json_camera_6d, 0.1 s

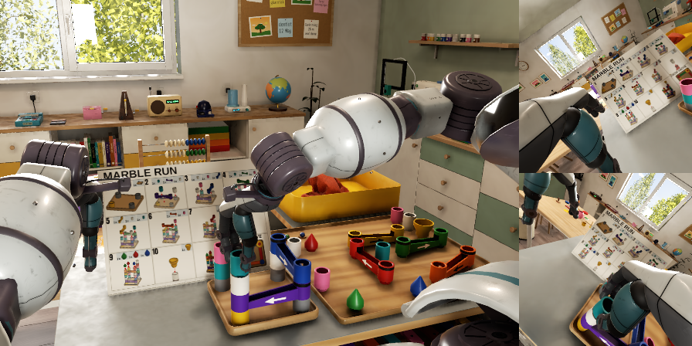R -40 169 949, -1 96 30, -49 -26 83, 28, tips 21 33 153, 33 82 154, 9 83 154. L -330 130 932, -5 88 48, 24 48 -85, 119, tips 22 14 152, 30 -130 154, 6 -130 154. Camera 604, 1 -96 -29
{"right": {"position": [-0.040, 0.169, 0.949], "rotation": [-0.869, 0.141, -0.474, -0.495, -0.260, 0.829], "gripper": 0.028, "thumb": [0.021, 0.033, 0.153], "index": [0.033, 0.082, 0.154], "middle": [0.009, 0.083, 0.154]}, "left": {"position": [-0.330, 0.130, 0.932], "rotation": [0.970, -0.068, 0.232, 0.236, 0.477, -0.847], "gripper": 0.119, "thumb": [0.022, 0.014, 0.152], "index": [0.030, -0.130, 0.154], "middle": [0.006, -0.130, 0.154]}}

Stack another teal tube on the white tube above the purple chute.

{"right": {"position": [-0.040, 0.173, 0.949], "rotation": [-0.869, 0.141, -0.474, -0.495, -0.260, 0.829], "gripper": 0.013, "thumb": [0.023, 0.052, 0.148], "index": [0.032, 0.073, 0.152], "middle": [0.008, 0.073, 0.151]}, "left": {"position": [-0.330, 0.130, 0.932], "rotation": [0.970, -0.069, 0.232, 0.237, 0.477, -0.846], "gripper": 0.119, "thumb": [0.022, 0.014, 0.152], "index": [0.030, -0.130, 0.154], "middle": [0.006, -0.130, 0.154]}}
